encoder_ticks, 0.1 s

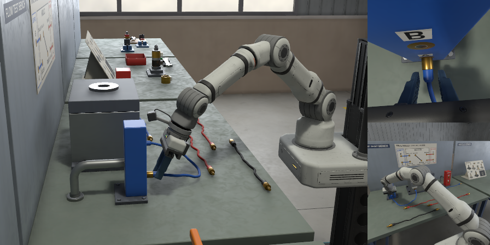R joints -38 49 64 -19 48 45, 695 422 66, 42 3 -91, 4 -100 -1, 30. Torso joints 426. Camera 784 1684 630, -12 -94 -31, -99 12 1
1621,2601,2772,1837,2596,2561,30,426

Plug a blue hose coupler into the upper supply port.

1618,2591,2781,1836,2597,2564,30,426
